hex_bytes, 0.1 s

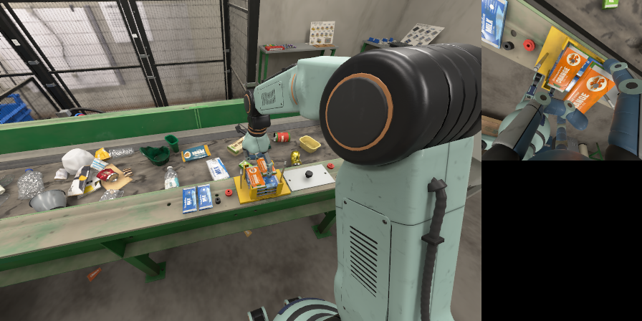R 51 481 458, -1 100 0, 97 1 22, 102, tips 0 25 95, 67 38 146, -65 36 146. Base. Camera 639, 0 71 70, 100 0 0

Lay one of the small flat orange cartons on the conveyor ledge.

8027AB7DA800800800630800800800800800800800800800800800800
